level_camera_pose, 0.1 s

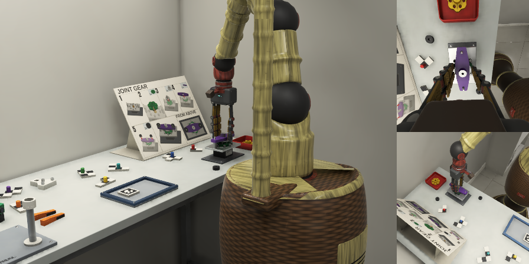R 89 504 1935, -1 100 0, 79 1 -62, 48. Camera 599, 0 25 97, 100 1 0
R522626734499600500579501438048

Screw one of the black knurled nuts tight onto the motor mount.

R522621732499600500582501443042
